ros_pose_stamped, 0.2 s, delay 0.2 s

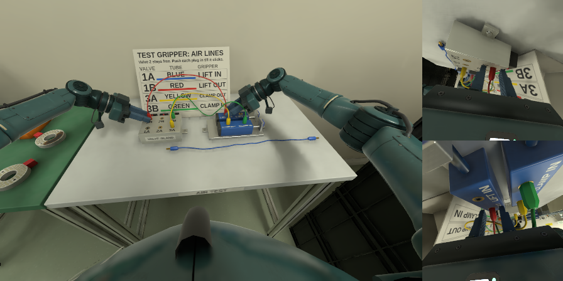R 634 -115 66, 9 76 -64, -99 11 0, 29. L 624 209 66, 23 -74 -63, 95 30 0, 29. Base. Head -4 45. Camera 111 -6 433, 70 -5 -71, -8 -100 0
right_pose: {position: {x: 0.6338, y: -0.1152, z: 0.0658}, orientation: {x: -0.604, y: 0.676, z: 0.282, w: 0.315}}
right_gripper: {position: 0.0294}
left_pose: {position: {x: 0.6244, y: 0.2092, z: 0.0656}, orientation: {x: 0.535, y: 0.727, z: -0.254, w: 0.348}}
left_gripper: {position: 0.0295}
base: {forward: 0.0000, left: 0.0000, turn_left: 0.000}
head: {pan: -0.075, tilt: 0.789}

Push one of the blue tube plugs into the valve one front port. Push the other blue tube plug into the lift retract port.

right_pose: {position: {x: 0.6332, y: -0.1190, z: 0.0725}, orientation: {x: -0.605, y: 0.676, z: 0.281, w: 0.314}}
left_pose: {position: {x: 0.6230, y: 0.2114, z: 0.0711}, orientation: {x: 0.535, y: 0.727, z: -0.254, w: 0.346}}
base: {forward: 0.0000, left: -0.0001, turn_left: 0.000}
